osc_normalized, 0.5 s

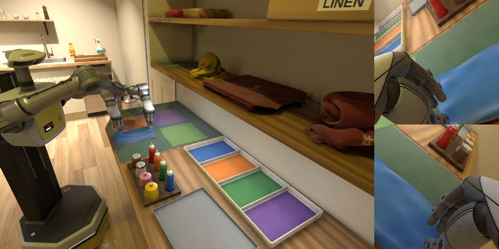R 444 146 61, 1 -1 -100, 54 -84 1, 18, tips 16 34 134, 25 68 135, 7 67 135, -11 43 71. L 613 242 61, 1 -1 -100, -55 84 -1, 17, tips 16 -34 135, 25 -67 136, 7 -67 136, -11 -43 71. Base. Camera 902 -1001 699, -2 89 -46, 100 3 2

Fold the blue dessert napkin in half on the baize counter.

[0.070, -0.136, -0.064, 0.012, 0.018, -0.027, 0.86, 0.002, 0.030, -0.006, 0.001, -0.012, 0.001, 0.000, -0.008, -0.005, 0.000, 0.000, 0.000, 0.089, -0.090, -0.080, 0.014, 0.009, -0.033, 0.93, -0.003, -0.003, -0.001, 0.000, 0.030, -0.001, 0.004, 0.007, -0.004, 0.000, -0.006, 0.001, 0.000, 0.000, 0.000]
